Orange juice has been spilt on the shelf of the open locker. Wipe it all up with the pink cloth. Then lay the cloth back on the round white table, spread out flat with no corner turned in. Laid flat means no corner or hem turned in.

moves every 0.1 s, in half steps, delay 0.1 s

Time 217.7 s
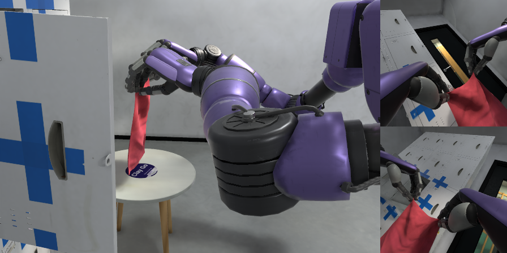C519 R459559566436562455449421465000t526576718i537595721m507585718r478588713l452592691e624592583 L462559513433562541553579468000t527426716i536403719m507412718r478410713l452407691e527541350

hold
hold
hold
hold
hold
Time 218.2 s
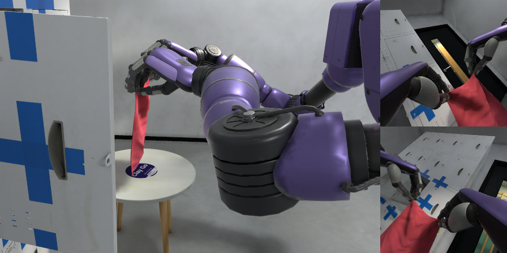C519 R459559566436562455449421465000t526576718i537595721m507585718r478588713l452592691e624592583 L462559513433562541553579468000t527426716i536403719m507412718r478410713l452407691e527541350

hold
hold
hold
hold
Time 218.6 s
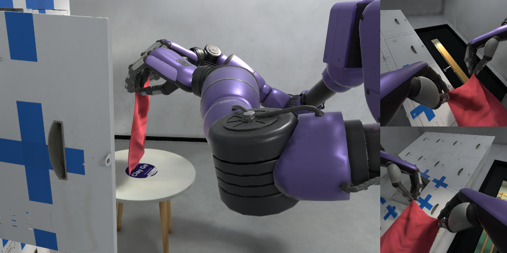C519 R459559566436562455449421465000t526576718i537595721m507585718r478588713l452592691e624592583 L462559513433562541553579468000t527426716i536403719m507412718r478410713l452407691e527541350

hold
hold
hold
hold
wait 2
